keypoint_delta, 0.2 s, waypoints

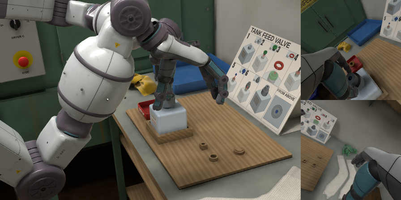R 57 407 855, 1 100 0, 98 -1 18, 119, tips 21 -13 152, 30 130 154, 6 130 155. L 11 559 1251, 0 100 0, 17 0 -99, 30, tips 21 -23 153, 22 -92 155, 9 -55 93. Base. Camera 732, -3 43 90, 100 7 0

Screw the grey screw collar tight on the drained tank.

R500500500500501500500501500 L500500500498501508500501492t500495500i501507500m499500500 B500500500
